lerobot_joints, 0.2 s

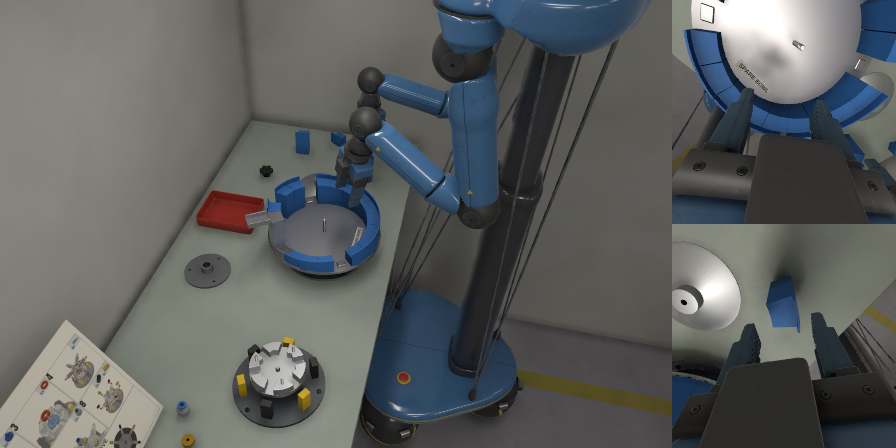R joints -9 -18 124 0 -107 57, 317 -179 132, 0 0 -100, -75 -66 0, 56. L joints -14 -21 143 0 -111 55, 304 159 218, 16 -4 -99, 64 -76 14, 62. Torso joints 842. Base. Camera 84 1276 1159, 16 -72 -68, -97 -23 2
{"right_j1.pos": -9.0, "right_j2.pos": -17.7, "right_j3.pos": 124.5, "right_j4.pos": -0.1, "right_j5.pos": -106.7, "right_j6.pos": 57.4, "right_grip.pos": 59, "left_j1.pos": -14.1, "left_j2.pos": -21.4, "left_j3.pos": 142.7, "left_j4.pos": 0.2, "left_j5.pos": -111.5, "left_j6.pos": 54.6, "left_grip.pos": 66, "t1.pos": 842.0, "forward.pos": 0.0, "left.pos": 0.0, "turn_left.pos": 0.0}

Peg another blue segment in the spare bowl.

{"right_j1.pos": -8.7, "right_j2.pos": -18.2, "right_j3.pos": 121.0, "right_j4.pos": -0.1, "right_j5.pos": -102.8, "right_j6.pos": 57.3, "right_grip.pos": 59, "left_j1.pos": -14.1, "left_j2.pos": -21.4, "left_j3.pos": 142.7, "left_j4.pos": 0.2, "left_j5.pos": -111.5, "left_j6.pos": 54.7, "left_grip.pos": 66, "t1.pos": 842.0, "forward.pos": 0.0, "left.pos": 0.1, "turn_left.pos": 0.0}
